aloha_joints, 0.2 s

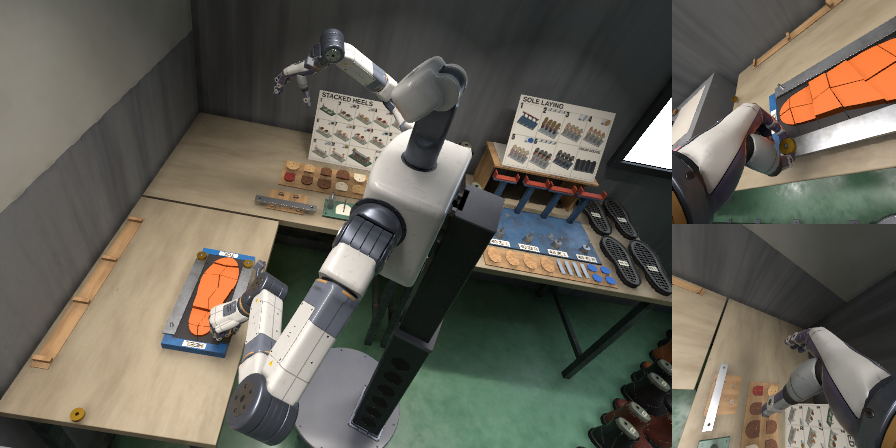R joints 72 62 -43 112 -112 94 -141, 538 -317 432, 0 0 -100, 100 0 0, 96, tips 15 -12 123, 21 106 124, 4 106 125, -13 107 122, -28 104 102. L joints 6 62 -54 131 0 -85 101, 350 294 55, 0 0 -100, -83 -56 0, 13, tips 13 -27 124, 15 -65 126, 7 -45 70, -10 -42 62, -22 -41 56. Torso joints 816. Camera -39 786 1066, 22 -70 -68, -89 -43 16
[0.097, 1.085, -0.944, 2.292, 0.007, -1.485, 1.766, 0.14, 0.013, -0.027, 0.124, 0.015, -0.065, 0.126, 0.007, -0.045, 0.070, -0.010, -0.042, 0.062, -0.022, -0.041, 0.056, 1.261, 1.088, -0.754, 1.960, -1.961, 1.645, -2.457, 1.00, 0.015, -0.012, 0.123, 0.021, 0.106, 0.124, 0.004, 0.106, 0.125, -0.013, 0.107, 0.122, -0.028, 0.104, 0.102, 0.816]

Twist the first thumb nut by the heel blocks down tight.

[0.096, 1.085, -0.944, 2.291, 0.008, -1.484, 1.767, 0.00, 0.010, -0.040, 0.121, 0.019, -0.053, 0.122, 0.007, -0.045, 0.069, -0.010, -0.042, 0.061, -0.022, -0.041, 0.056, 1.261, 1.088, -0.755, 1.961, -1.961, 1.646, -2.457, 1.00, 0.015, -0.012, 0.123, 0.021, 0.106, 0.124, 0.004, 0.106, 0.125, -0.013, 0.107, 0.122, -0.028, 0.104, 0.102, 0.816]
